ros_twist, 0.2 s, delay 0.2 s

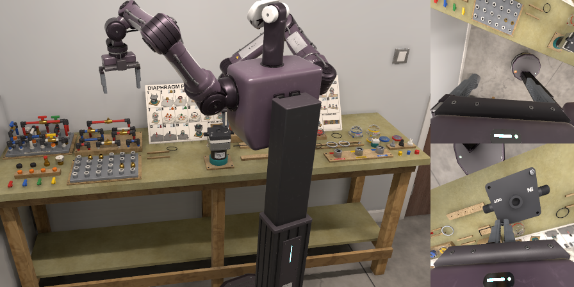R 457 -25 183, 0 0 -100, 47 88 0, 7. L 313 467 496, 0 0 -100, 0 -100 0, 110. Base. Camera -1135 756 1064, 80 -36 -49, -41 -91 0

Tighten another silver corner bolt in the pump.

right_twist: {linear: {x: 0.001, y: 0.000, z: 0.000}, angular: {x: 0.01, y: -0.02, z: -0.54}}
right_gripper: {position: 0.000}
left_twist: {linear: {x: 0.000, y: 0.000, z: 0.000}, angular: {x: 0.00, y: 0.00, z: 0.00}}
left_gripper: {position: 0.110}
cmd_vel: {linear: {x: 0.000, y: 0.000}, angular: {z: 0.00}}
